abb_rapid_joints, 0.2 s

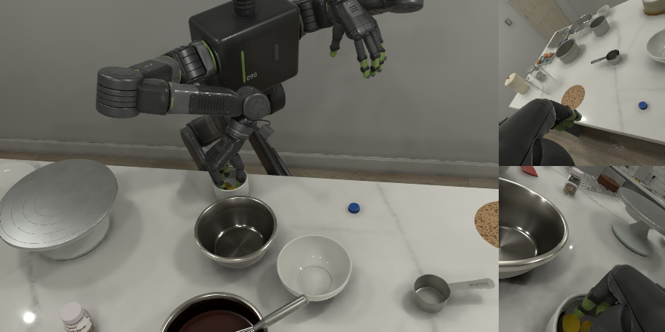R joints 132 48 -127 133 -92 106 -7, 364 -307 28, 15 -6 -99, -9 -99 5, 14, tips 19 20 125, 16 58 127, 5 40 64, -10 38 59, -22 38 54. L joints 118 17 -62 97 78 -115 75, 436 21 282, 0 0 -100, -100 0 0, 96, tips 15 12 123, 21 -106 124, 4 -106 125, -13 -107 122, -28 -104 102. Torso joints 229. Camera 1150 -657 884, -65 35 -68, 55 83 -11
T_ROB_R: MoveAbsJ [132.1,47.8,-127.4,132.5,-92.2,106.4,-6.6], vmax, fine, tool0;
T_ROB_R: g_MoveTo 14.2;
T_ROB_R: Set_thumb [18.9,19.9,124.9];
T_ROB_R: Set_index [16.1,57.8,127.2];
T_ROB_R: Set_middle [5.3,40.4,64.2];
T_ROB_R: Set_ring [-10.0,37.9,59.1];
T_ROB_R: Set_little [-21.6,37.9,53.9];
T_ROB_L: MoveAbsJ [118.3,16.5,-62.3,97.3,78.1,-114.5,74.8], vmax, fine, tool0;
T_ROB_L: g_MoveTo 96.0;
T_ROB_L: Set_thumb [15.0,12.0,123.1];
T_ROB_L: Set_index [21.1,-105.6,124.2];
T_ROB_L: Set_middle [4.0,-106.2,125.3];
T_ROB_L: Set_ring [-12.6,-106.9,121.5];
T_ROB_L: Set_little [-28.2,-104.4,102.2];
Set_torso [228.9];

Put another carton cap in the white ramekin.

T_ROB_R: MoveAbsJ [132.0,47.7,-127.5,133.1,-92.2,106.2,-5.8], vmax, fine, tool0;
T_ROB_R: g_MoveTo 0.0;
T_ROB_R: Set_thumb [19.2,23.8,124.4];
T_ROB_R: Set_index [15.9,55.9,126.9];
T_ROB_R: Set_middle [5.3,40.4,65.0];
T_ROB_R: Set_ring [-10.1,37.8,59.0];
T_ROB_R: Set_little [-21.3,38.0,54.0];
